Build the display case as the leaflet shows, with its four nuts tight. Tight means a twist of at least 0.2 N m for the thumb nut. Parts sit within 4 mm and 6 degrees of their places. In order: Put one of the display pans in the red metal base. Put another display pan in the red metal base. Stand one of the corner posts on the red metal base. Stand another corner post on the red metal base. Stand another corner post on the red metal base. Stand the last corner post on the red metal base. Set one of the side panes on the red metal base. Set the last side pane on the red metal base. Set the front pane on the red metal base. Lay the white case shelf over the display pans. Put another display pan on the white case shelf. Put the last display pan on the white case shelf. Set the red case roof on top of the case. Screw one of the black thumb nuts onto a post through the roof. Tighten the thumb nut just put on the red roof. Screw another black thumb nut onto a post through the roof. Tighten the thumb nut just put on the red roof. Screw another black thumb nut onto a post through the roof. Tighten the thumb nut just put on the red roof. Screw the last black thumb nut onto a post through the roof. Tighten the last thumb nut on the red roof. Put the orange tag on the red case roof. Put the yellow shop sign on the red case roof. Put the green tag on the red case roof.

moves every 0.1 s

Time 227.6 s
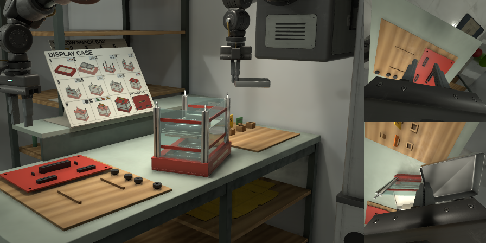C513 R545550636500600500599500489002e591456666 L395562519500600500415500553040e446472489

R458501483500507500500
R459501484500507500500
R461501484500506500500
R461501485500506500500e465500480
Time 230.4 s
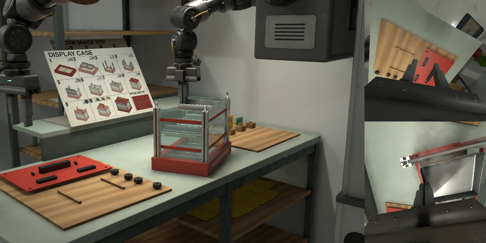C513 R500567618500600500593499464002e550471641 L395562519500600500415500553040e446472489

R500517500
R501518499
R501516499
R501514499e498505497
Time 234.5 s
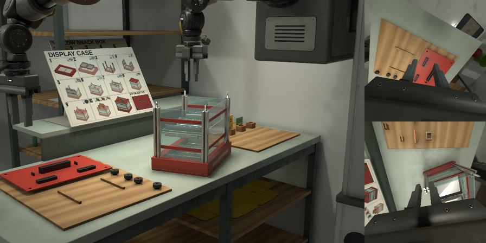C513 R509550646500600500587500451020e565457652 L395562519500600500415500553040e446472489

R515503546501506500500
R513503544501506500500
R511503540500506500500
R509502536500506500500
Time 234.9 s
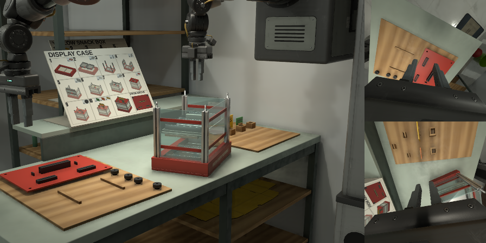C513 R514551664500600500583500444020e570459656 L395562519500600500415500553040e446472489

R508502530500505500500
R506502524501503500500
R506502519501503500500
R504502514
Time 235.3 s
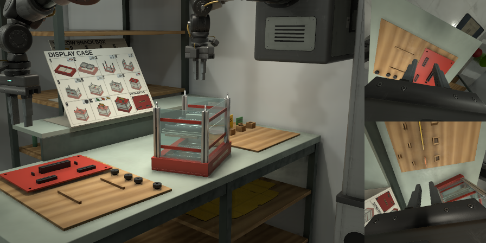C513 R516552674500600500579500439020e572461657 L395562519500600500415500553040e446472489

R504502510500502500500
R502501505
R501500502
hold
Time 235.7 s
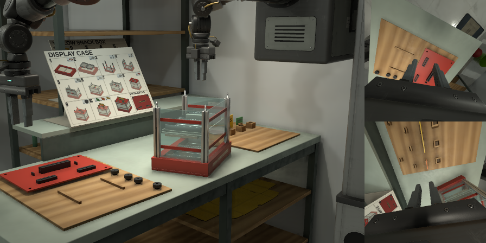C513 R517552677500600500578500438020e572461658 L395562519500600500415500553040e446472489

hold
B500500499
R500500500 B500500489
B500500472
R502501502 L501499503 B500500454
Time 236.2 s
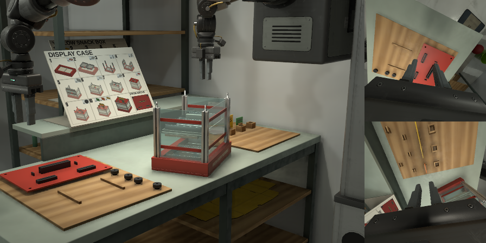C513 R526552680500600500575500434020e577461658 L395562529500600501418500557040e445472494

R504501503 B500500444
L503498504 B500500443
B500500451
B500500465
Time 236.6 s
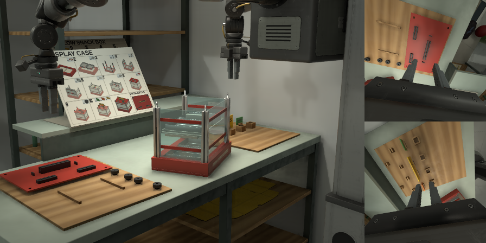C513 R554553690500600500563500423020e601461659 L401561562500600500428500570040e444472519

B500500484
R495498497 L497502495
hold
hold
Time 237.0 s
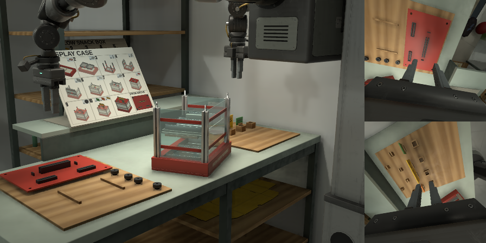C513 R555552690500600500563500422020e604461659 L401562563500600500429500571040e444472523

L501499501
hold
hold
hold
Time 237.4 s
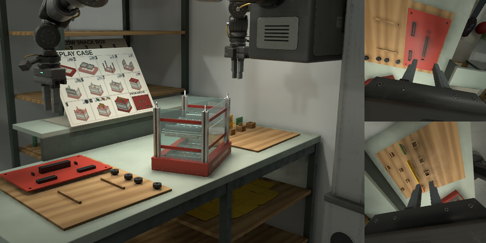C513 R556553690500600500562500422020e604461659 L401562563500600500429500571040e444472523

hold
hold
hold
hold
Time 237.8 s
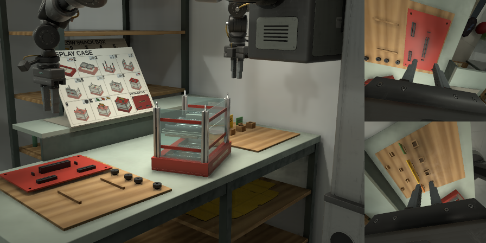C513 R555552690500600500562500422020e604461659 L401562563500600500429500571040e444472523

R501504500e500504500 L501503500e500504500
R500511500e500511500 L500511500e500511500
R500519500e500520500 L500520499e499519499
R499526500e500525500 L499526500e500525500
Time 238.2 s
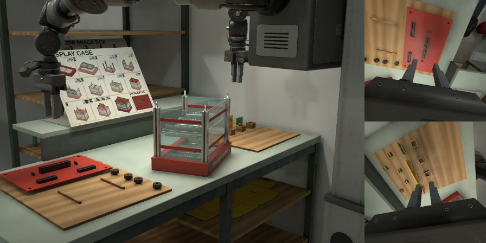C513 R556558690500600500562500422020e604466659 L401567563500600500429500571040e444476523

R499530500e500528500 L499530500e500529501
R500530500e499528500 L500530500e501529502
R501523500e500524500 L501524500e500524500
R501522500e501522500 L501521500e500522500
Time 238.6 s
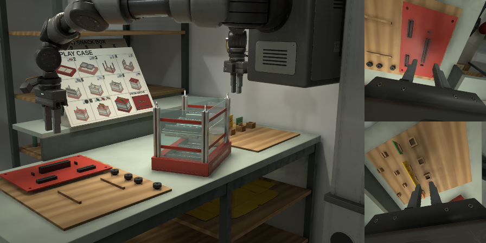C513 R555569690500600500562500422020e604476659 L401578563500600500429500571040e444487523

R501520499e501520500 L500519499e500520500
R500520500e500521500 L500520500e500520500
R500521500e500522500 L500521501e500521500
R500519500e500521500 L500519500e500520499
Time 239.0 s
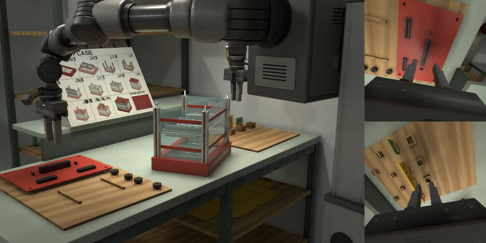C513 R556577690500600500562500422020e604485659 L401587563500600500429500571040e444495523

R500512500e501514500 L500512500e499514498
hold
hold
hold
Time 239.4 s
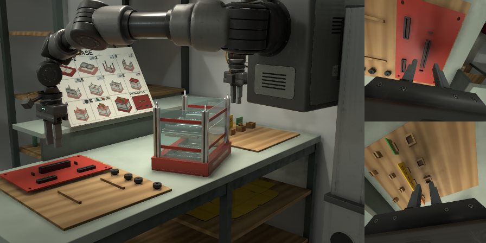C513 R555579690500600500562500422020e604488659 L401588563500600500429500571040e444499523

hold
hold
R500501500 L500506500
L501511499
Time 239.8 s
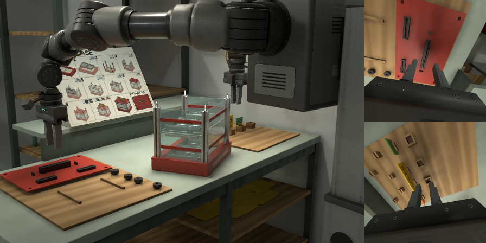C513 R555579690500600500562500422020e604488659 L401590563500600500429500571040e444499523

L502516499
L501517499
L500519499
L500518500
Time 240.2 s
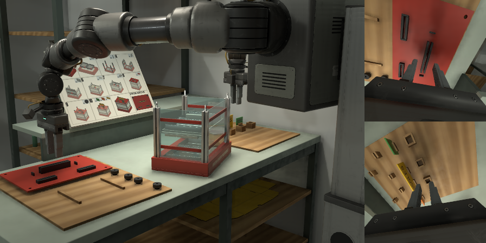C513 R556579690500600500562500422020e604488659 L401597563500600500429500571040e444504524

L500516500
L501513500
L501511499
L501510500
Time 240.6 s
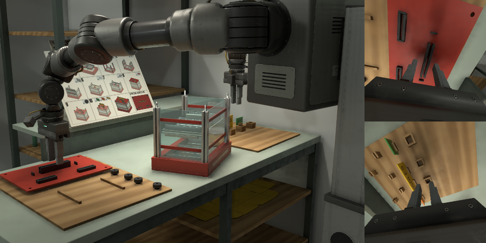C513 R556579690500600500562500422020e604488659 L402601563500600500429500571040e445508525

L500510500
L500510500
L500510499
L500508499
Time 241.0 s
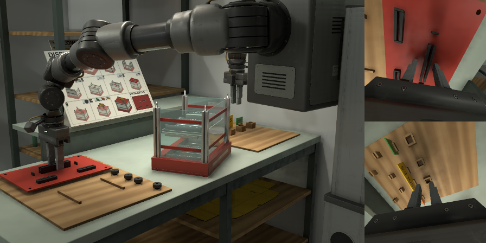C513 R556579690500600500562500422020e604488659 L402606563500600500429500571040e446511526

L500505500
L500502500
hold
hold
L499500500500499500496
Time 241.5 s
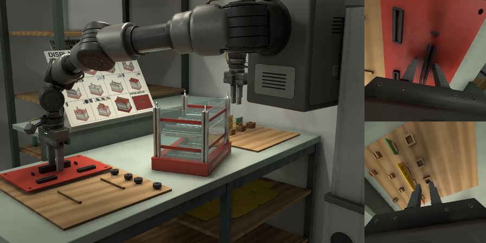C513 R556579690500600500562500422020e604488659 L402607563500600500429500571040e446512526

L498500500500499500460
L498500500500500500500
hold
L500500500
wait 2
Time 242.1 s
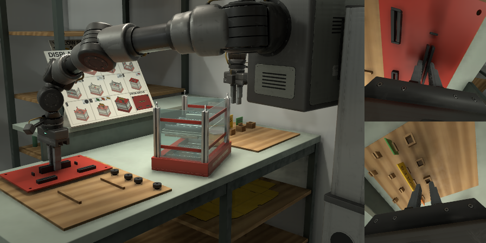C513 R556579690500600500562500422020e604488659 L401607563500600500429500570017e447512527

L500494501
L500487501
L500479501
L503474500
